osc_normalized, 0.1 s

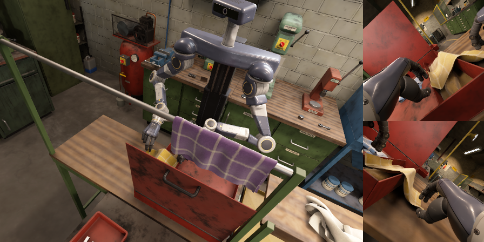R 450 -171 31, 52 9 -85, 84 15 53, 23, tips 15 28 124, 23 66 125, 6 66 125, -10 41 65, -21 39 59. L 452 22 64, 52 -10 -85, -83 18 -53, 23, tips 15 -28 124, 23 -66 126, 6 -66 126, -10 -41 65, -22 -39 59. Base. Camera 1052 180 873, -71 -24 -66, -44 89 15

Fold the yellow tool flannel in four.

[0.000, 0.000, 0.000, 0.000, 0.000, 0.000, 0.52, 0.000, 0.000, 0.000, 0.000, 0.000, 0.000, 0.000, 0.000, 0.000, 0.000, 0.000, 0.000, 0.000, 0.000, 0.000, 0.000, 0.000, 0.000, 0.000, 0.000, 0.000, 0.52, 0.000, 0.000, 0.000, 0.000, 0.000, 0.000, 0.000, 0.000, 0.000, 0.000, 0.006, 0.003, 0.000, 0.000, 0.000, 0.000, 0.000, 0.000]
